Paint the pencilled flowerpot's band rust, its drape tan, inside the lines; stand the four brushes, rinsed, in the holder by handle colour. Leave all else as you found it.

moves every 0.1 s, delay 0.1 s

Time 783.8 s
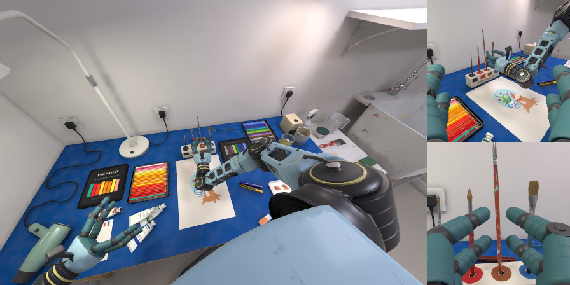C549 R485638372488484598599499512016t519484631i519516631m481516631r481484631e547594321 L432615279556500583583499444112t519566631i519434631m481434631r481566631e414594161 E466549

R520487478496499501500
R525485484496499502500
R531482490495498503500
R535480494495498504500t500492500i500509500m500508500r500491500
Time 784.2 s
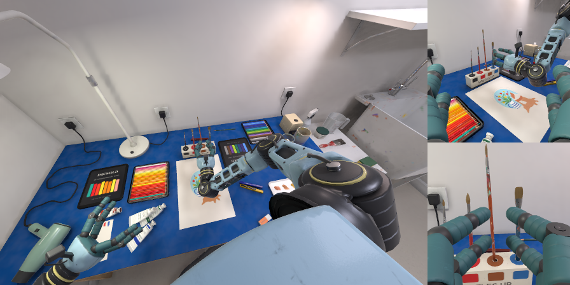C549 R491634365487489599599501513016t519484631i519516631m481516631r481484631e557590323 L432615279556500583583499444112t519566631i519434631m481434631r481566631e414594161 E466549

R538478498494498505500t500480500i500521500m500520500r500479500e541473507
R539478501494498505500t500470500i500531500m500531500r500469500
R539480503494499504500t500464500i500537500m500537500r500463500
R538483504495500504500t500471500i500530500m500530500r500470500
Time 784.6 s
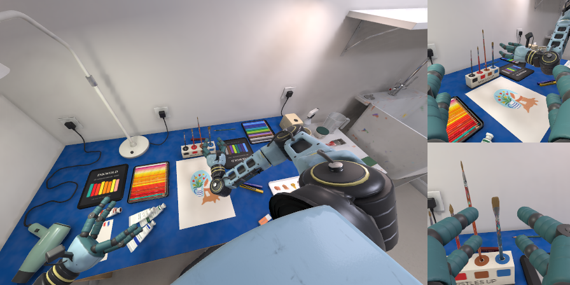C549 R503627364485496599599507515062t519460632i519538632m481538632r481462632e571581324 L432615279556500583583500444112t519566631i519434631m481434631r481566631e414594161 E466549

R537486505496500503500i500522499m500522499r500478499
R536487507496500503500t500491499
R535487508496500503500
R534487509496501503500
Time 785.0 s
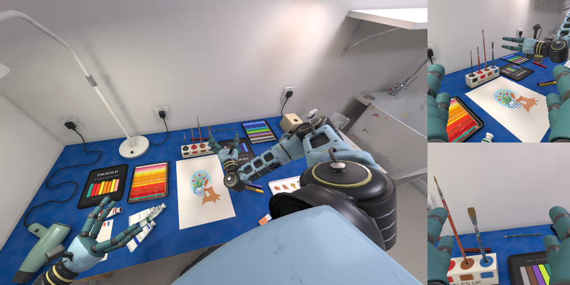C549 R515622366484502599598511515112t519435631i519565631m481565631r481435631e583573322 L432614279556500583583500444112t519566631i519434631m481434631r481566631e414594161 E466549

R535488510496501503500
R535489512496501502500
R534490512496500502500
R531492512497500502500
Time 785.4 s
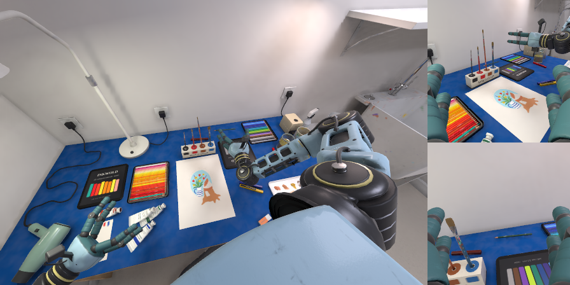C549 R527619370485506599598515514112t519434631i519566631m481566631r481434631e593564316 L432614279556500583583500444112t519566631i519434631m481434631r481566631e414594161 E466549

R527494511497500501500
R522495509498500501500
R516496505
R511497502
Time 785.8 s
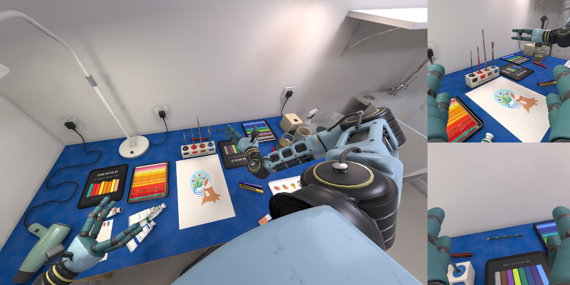C549 R535617374485509598598517514112t519434631i519566631m481566631r481434631e599559312 L432614280556500583583500444112t519566631i519434631m481434631r481566631e414594161 E466549

hold
hold
hold
hold
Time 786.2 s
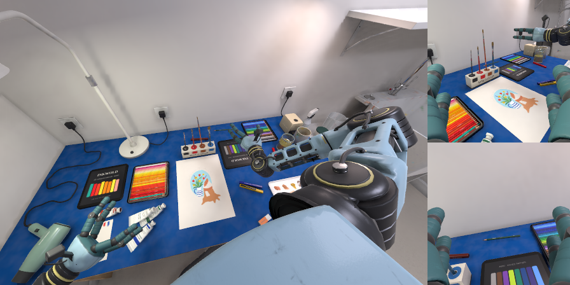C549 R537617374485509598598517514112t519434631i519566631m481566631r481434631e599559311 L432614280556500583583500444112t519566631i519434631m481434631r481566631e414594161 E466549

hold
hold
hold
hold
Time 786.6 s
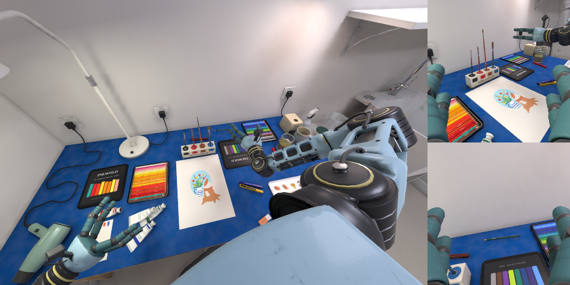C549 R537617374485509598598517514112t519434631i519566631m481566631r481434631e599559311 L432614280556500583583500444112t519566631i519434631m481434631r481566631e414594161 E466549

hold
hold
hold
hold
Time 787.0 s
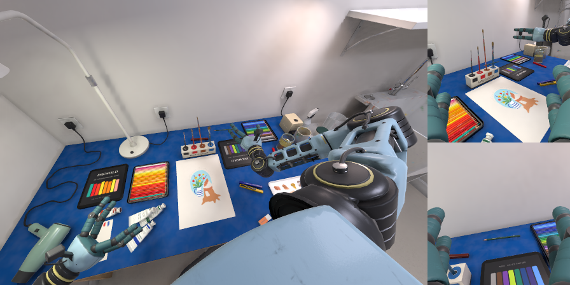C549 R537617374485509598598517514112t519434631i519566631m481566631r481434631e599559311 L432614280556500583583500444112t519566631i519434631m481434631r481566631e414594161 E466549

hold
hold
hold
hold
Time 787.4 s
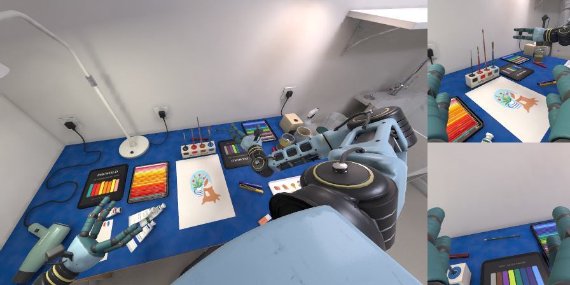C549 R537617374485509598598517514112t519434631i519566631m481566631r481434631e599559311 L432614280556500583583500444112t519566631i519434631m481434631r481566631e414594161 E466549

done
